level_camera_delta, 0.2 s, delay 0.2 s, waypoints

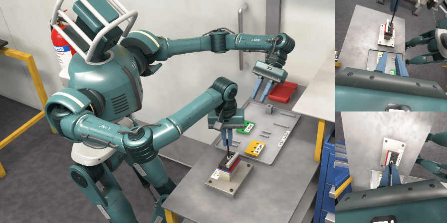R 81 926 1031, 0 100 0, -99 0 14, 5. L 212 895 1215, -51 70 -50, -76 -10 64, 24. Base. Camera 1117, -7 60 80, 99 12 0

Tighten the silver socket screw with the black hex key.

R488500508500610501495 L499500499500500500500 B500500500
